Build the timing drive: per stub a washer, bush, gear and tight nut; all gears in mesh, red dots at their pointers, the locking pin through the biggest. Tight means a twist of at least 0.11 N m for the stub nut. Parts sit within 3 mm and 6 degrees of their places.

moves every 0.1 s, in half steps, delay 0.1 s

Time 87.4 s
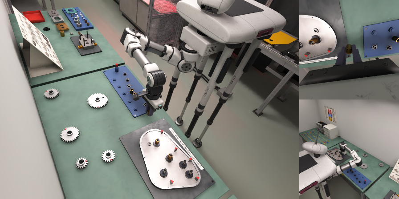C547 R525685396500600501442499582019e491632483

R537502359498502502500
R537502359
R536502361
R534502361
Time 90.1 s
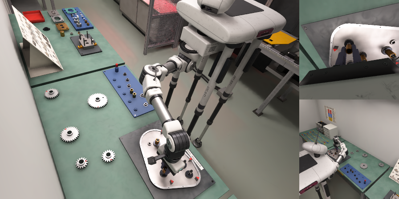C547 R543697331501600499443501582019e519643419

R500518500
R500510500
hold
hold
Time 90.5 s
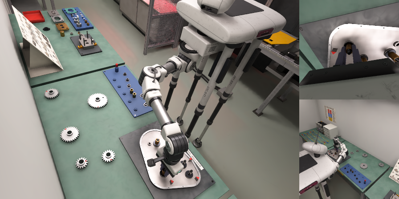C547 R543700331501600499443501582019e518644419

R500500500
hold
hold
hold
R500500500500500500510
R500502500500500500508
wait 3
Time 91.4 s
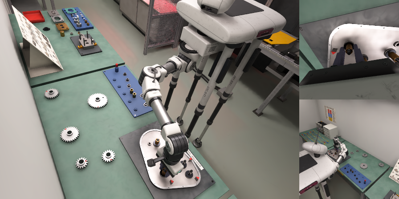C547 R543700331501600499443501582028e518644419

hold
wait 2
R500486500
R500470500
R500448500
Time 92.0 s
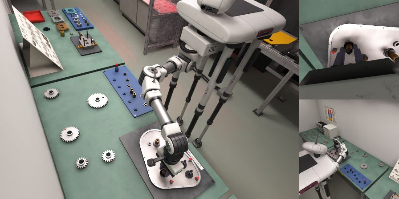C547 R543697331501600499443501582027e519643419

R497440508500502500500
R491454529500506500500
R479478556500512500500
R467496591500520500500
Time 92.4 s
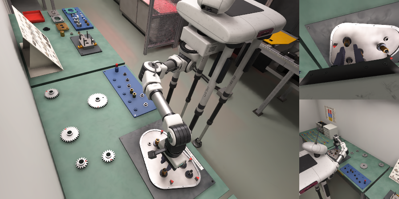C547 R541689337501600499446501584027e515638424

R458500618500526500500
R454500634500528498500
R452500637502528498505
R452500635502530498500
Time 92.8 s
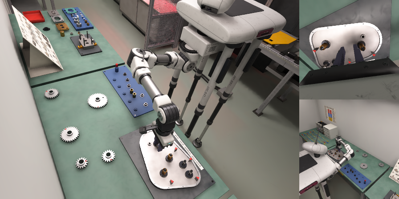C547 R534688358501600498460502592027e503635440

R452500635502530500500
R454500638502530500500
R454500638502528500500
R454500638502528498500
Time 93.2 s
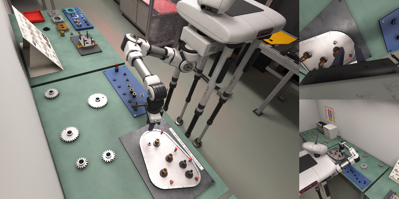C547 R523688389500600499482501598032e492631474

R452500637502530498500
R452500637502530498500
R452500637502530500500
R454498638502528500500
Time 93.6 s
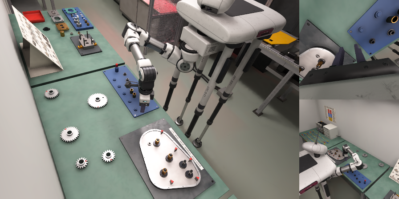C547 R515688412500600499499501600032e492631497

R454500638502528500500
R454500636502528500500
R455504628502528500500e565512629
R463512608502524500500
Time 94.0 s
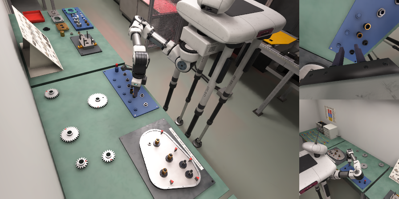C547 R504689442499600500521500598032e504634533

R470522585500518498500
R481532556500512498500
R488536533502506500500
R496530514
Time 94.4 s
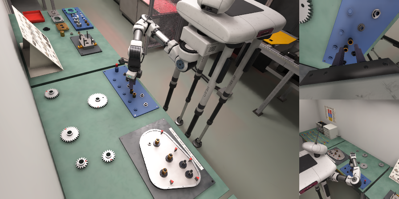C547 R500693454500600499530501595032e511637544

R498518504
hold
hold
hold
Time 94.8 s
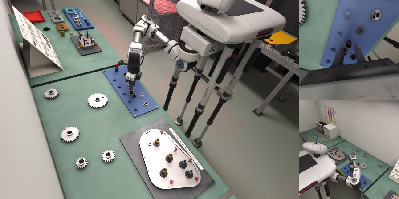C547 R500696455500600500530500595032e511639545

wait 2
R500506500
R500516500498500500500
R500530500
R500540500
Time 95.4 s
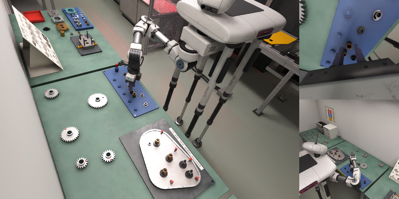C547 R500699455500600500530501595032e511641545

R500536500
R500526500
hold
hold
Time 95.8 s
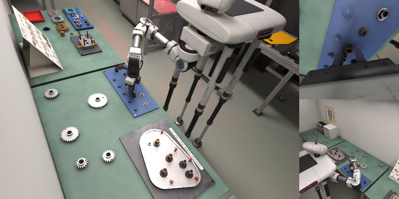C547 R499705455500600499530501595032e510643545

R500500500
R500500500500500500468
hold
hold
hold
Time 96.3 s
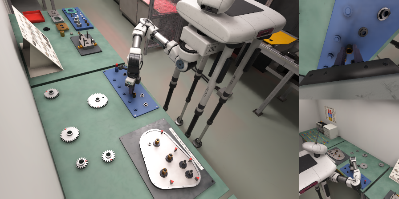C547 R499705455500600499530501595020e510643545

hold
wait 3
R500488500
R502472498
R505442493
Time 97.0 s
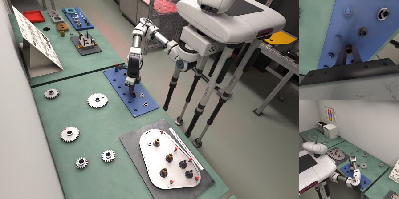C547 R499703455500600499530501595019e510643545

R510420481
R526418453500496500500
R543434423500494500500
R559462396500492498500
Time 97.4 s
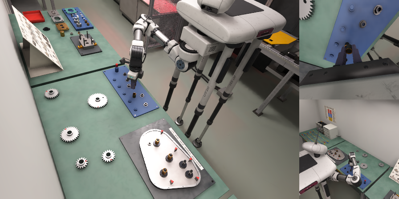C547 R505688447499600500528501596019e507634537

R566484385500490498500e436480376
R571498379500490500500e434500363
R571502379498490500500e448496359
R569502379498490500500e464486357
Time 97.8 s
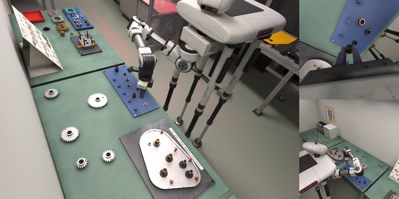C547 R518686424500600500522500598019e495630511

R570500381498490500500e469510349
R571500379498490502500e480516347
R569502379500490500500
R569500379500490500500
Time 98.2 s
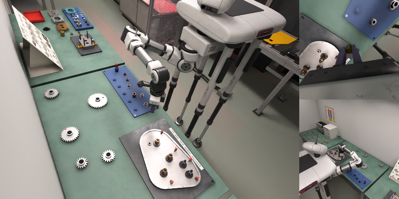C547 R532686400500600500515500599019e491631480

R568500381498490500500
R568500381498490502500
R568500381498490502500
R569500379498490500500
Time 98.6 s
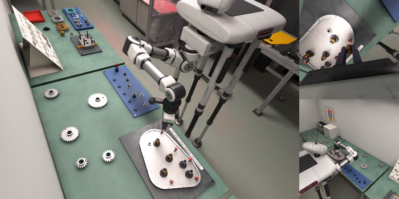C547 R545686379500600501509499600019e496630459

R566500381498490500500
R564500385498490500500
R561502392498492502500
R549504411498494502500
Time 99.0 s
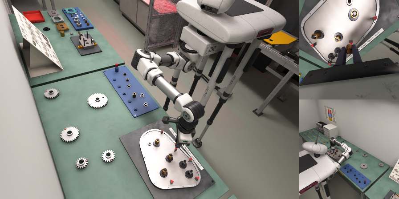C547 R560686353500600501502499600019e512632429

R536506430498494500500
R521508456498496500500
R511510475
R503508490
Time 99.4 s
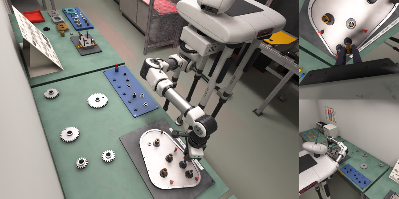C547 R566688343500600500499500600019e520634421

R498504496
hold
hold
hold
hold
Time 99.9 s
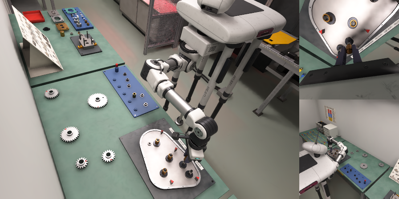C547 R566688343500600500499500600019e520635420

hold
R500502500
R500508500500500498500
R500516500
R500522500
R500524500
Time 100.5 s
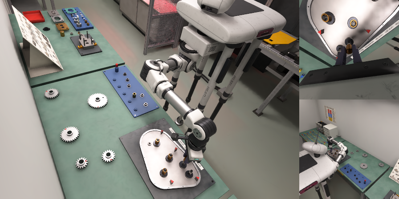C547 R566690343501600500499500600019e520636420

R500526500
R500526500
R500526500
R500524500
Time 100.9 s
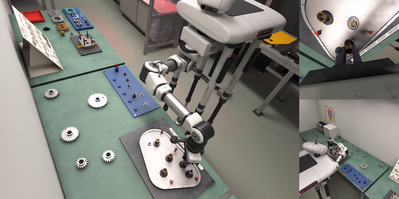C547 R566696343501600500499500600019e519639420

R500524500
R500518500
hold
R498502500
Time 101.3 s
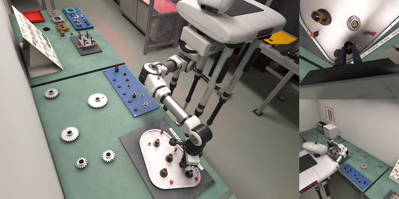C547 R566699343501600500499500600019e518640420

hold
hold
R500502500500500500510
R500502500500500500508
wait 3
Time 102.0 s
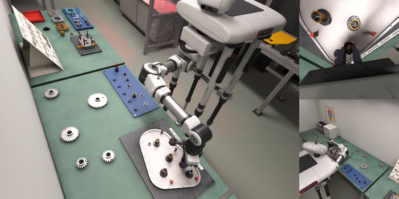C547 R566700343501600500499500600027e518640420

R500498500
hold
hold
hold
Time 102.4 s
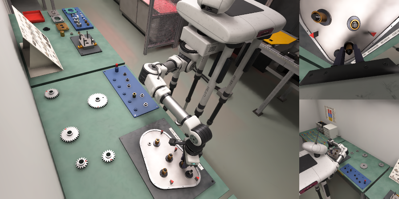C547 R566699343501600500499500600027e518640420

R500486500
R500470500
R500448502
R497440508500498500500
R482456530
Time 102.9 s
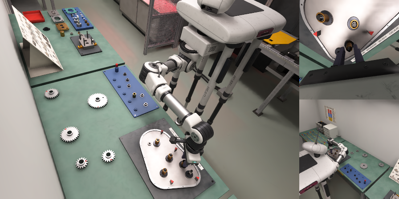C547 R566692343501600500499500600027e519636421

R467480557500494500500
R447498588500492500500
R435500611500490500500
R427500624502490500500
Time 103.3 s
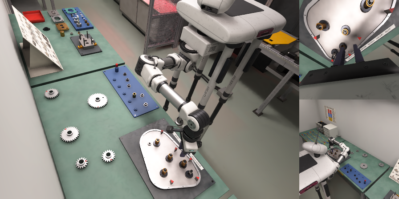C547 R558688356501600499495501600027e507633435

R425500628502488498505
R425500628502488498500
R426500630502488498500
R426500628502488500500
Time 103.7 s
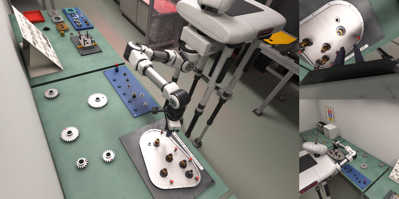C547 R543688381501600499487501599027e494633462

R426500628502488500500
R425500628502490500500
R424500630502490500500
R424500630502488500500
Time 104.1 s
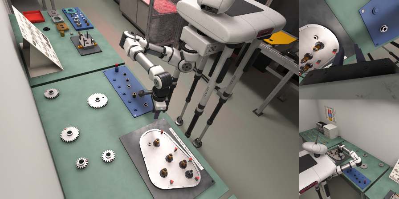C547 R530688403500600499480501598032e489636484

R426502628502488498500
R427502626502488498500
R429504621502490500500
R439510604502490500500e552510619
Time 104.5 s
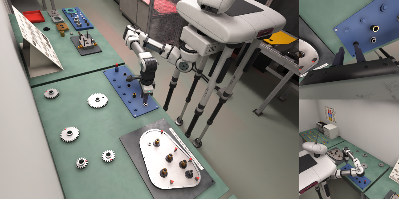C547 R514688431501600499471501596032e495645522

R452520583502492500500e551498595
R467530555e535504561
R480536532
R492530513500498500500
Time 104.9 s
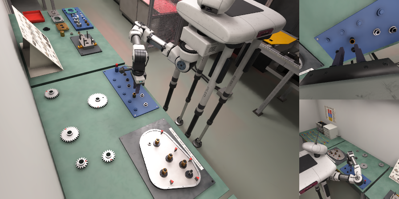C547 R505693446500600500467500594032e503647536

R497518506
hold
R498502500
hold
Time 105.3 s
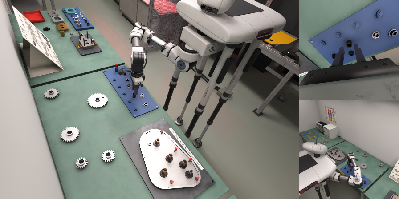C547 R504696447500600499466501594032e503648537

R500502500
hold
hold
hold
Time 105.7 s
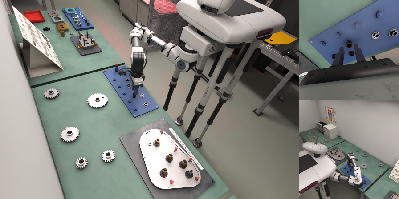C547 R504696447500600500467500594032e503648537

R500506500
R500516500
R500532500
R500542500
R500538500
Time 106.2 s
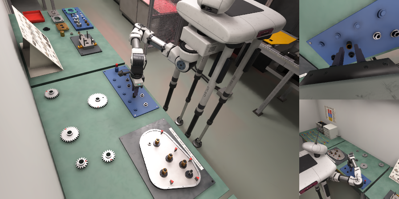C547 R504701447500600500467500594032e503651537

R500524500
R502510500
R500504500
hold
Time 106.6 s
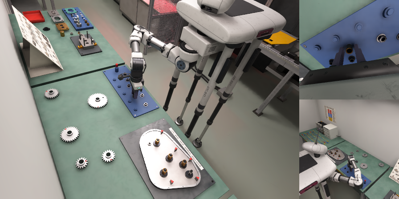C547 R504705447500600500467501594032e502652538

R500500500502502500468
hold
R500500500500500500500
hold
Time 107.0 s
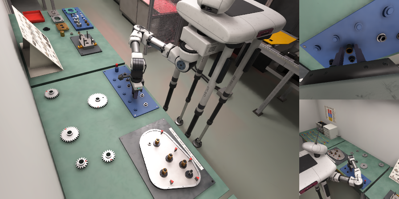C547 R504705447500600500467500595024e502652537

hold
hold
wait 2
R500486498
R503468494
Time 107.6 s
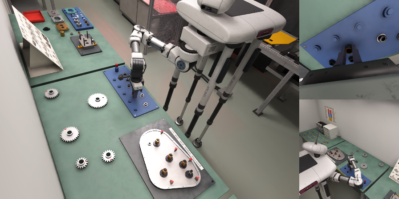C547 R504705447500600500467500594019e502652537

R515438472
R533416445
R551416411
R564436387500498500500
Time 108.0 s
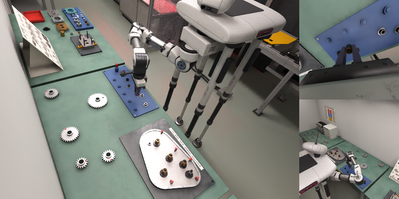C547 R510690437500600500467500594019e497642526

R571466373
R572488371
R573500374e484464349
R573500374498498500500
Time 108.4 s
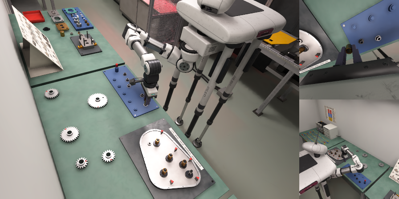C547 R524686412500600501466499594019e491633496

R573500374
R572502371498498500500
R570502371
R572502371498498502500
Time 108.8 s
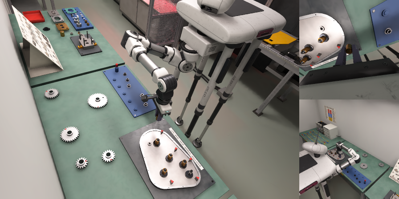C547 R539685387501600501465499594019e494630465

R571502373
R571502373
R569502373498498500500
R569502373
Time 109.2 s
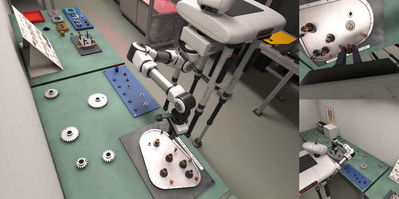C547 R554685362500600501464499593019e506630438

R569504375
R564504381498498502500
R554506398
R542508418
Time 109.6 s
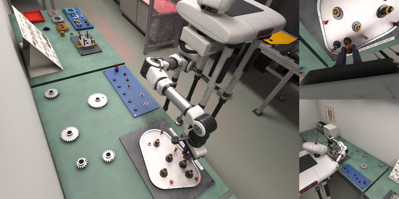C547 R567685339500600501462499593019e524634418

R526512449
R512514469
R502510486
R498506496500500500500
